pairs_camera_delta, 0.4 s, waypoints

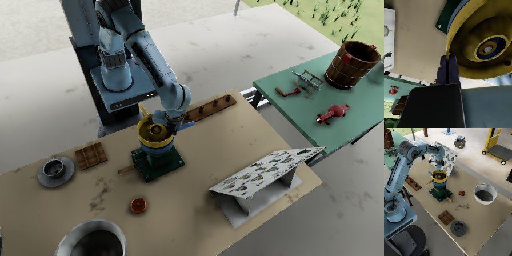R -71 15 878, -9 60 80, -97 -24 7, 2. Base. Camera 973, 9 -59 -80

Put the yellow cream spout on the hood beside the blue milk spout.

position x=+0 y=+3 z=+5 rotation rx=+0.0 ry=+0.2 rz=+1.1 grip=-2
